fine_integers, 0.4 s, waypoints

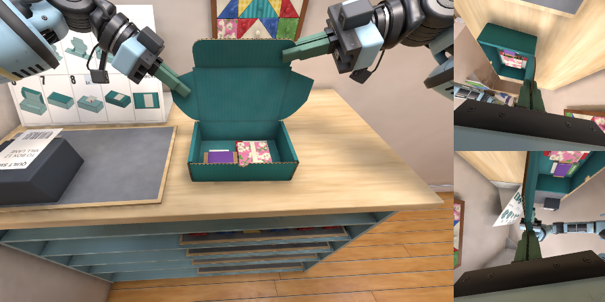R 580 -134 1073, 13 95 -29, -94 2 -35, 2. L 597 69 1000, -2 -71 -71, 100 -2 -1, 2. Base. Head -3 46. Camera 233 -4 1180, 70 -4 -72, -5 -100 0
57955,-13431,107346,-15179,11949,7193,192,59697,6908,99971,17801,17543,-7507,218,0,0,0,-508,8001

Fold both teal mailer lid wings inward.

57179,-13516,106921,-15696,9872,5110,0,59739,7002,99975,17747,17623,-7593,19,-1,-11,0,-503,7999
